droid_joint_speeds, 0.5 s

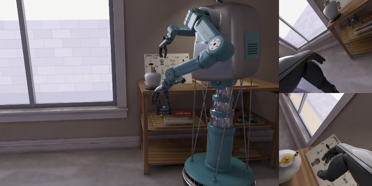R joints 89 16 -85 90 45 -89 85, 570 -43 998, 1 0 -100, 98 -21 1, 33, tips 15 23 124, 24 71 126, 7 71 125. L joints -56 22 20 125 34 -31 -5, 179 374 748, 0 0 -100, -100 0 0, 96, tips 15 12 123, 21 -106 124, 4 -106 125. Torso joints 324. Base. Camera -693 1260 1097, 75 -62 -22, -64 -77 -2

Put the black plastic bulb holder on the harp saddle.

[-0.04, 0.75, 0.08, 0.72, 0.05, -0.29, 0.33, 0.54, 0.001, -0.011, 0.000, 0.000, 0.012, 0.000, 0.000, 0.014, 0.000, 0.00, 0.00, 0.00, 0.00, 0.00, 0.00, 0.00, 0.00, 0.000, 0.000, 0.000, 0.000, 0.000, 0.000, 0.000, 0.000, 0.000, -0.001, 0.000, 0.000, 0.000]
